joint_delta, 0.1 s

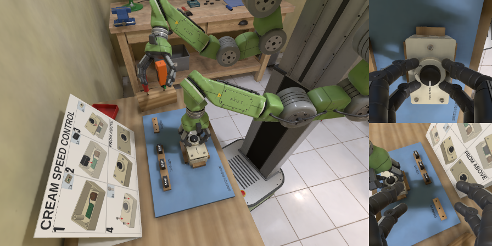R joints 28 -28 88 70 105 -144 92, 493 -217 250, 43 56 -71, 79 -61 0, 74, tips 18 -45 146, 18 45 147, -18 46 147, -18 -45 146. L joints -32 -13 77 47 56 -144 73, 444 -31 81, 0 0 -100, -96 28 0, 31, tips 19 23 146, 18 -24 146, -18 -22 147, -18 21 146. Torso joints 708. Base. Camera 669 302 655, -31 -56 -77, -86 50 -2

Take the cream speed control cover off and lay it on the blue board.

R500500500500500500500501i500500500m500500500r500500500 L500500504497503497503485t500486495i500521493m500520492r500481493 B500500500
